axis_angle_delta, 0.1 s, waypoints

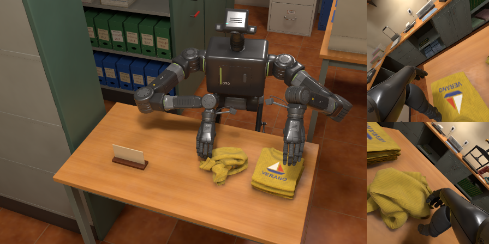R 468 -61 42, 0 0 -100, 100 0 0, 60, tips 15 9 124, 21 84 125, 4 85 125, -12 85 122, -27 87 109. L 565 257 182, 0 0 -100, -100 0 0, 96, tips 15 12 123, 21 -106 124, 4 -106 125, -13 -107 122, -28 -104 102. Base. Camera 1717 157 1260, -75 -20 -64, -22 98 -5

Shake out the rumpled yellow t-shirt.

right position: 0.0 0.0 -0.6; rotation: 0.85 -0.45 -0.27 0.1; thumb: 0.0 0.0 0.0; index: 0.0 -0.1 0.0; middle: 0.0 0.1 0.0; ring: 0.0 0.1 0.0; little: 0.0 -0.1 0.0
left position: 0.0 -0.1 0.0; rotation: 0.58 -0.81 0.03 0.1
